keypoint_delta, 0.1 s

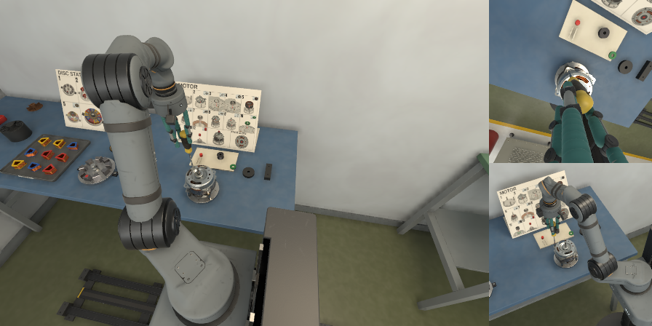R -226 550 584, 2 100 1, 56 -2 83, 37. Base. Camera 815, 0 76 65, 100 0 0

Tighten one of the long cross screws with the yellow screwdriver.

R498503504496499530496501466
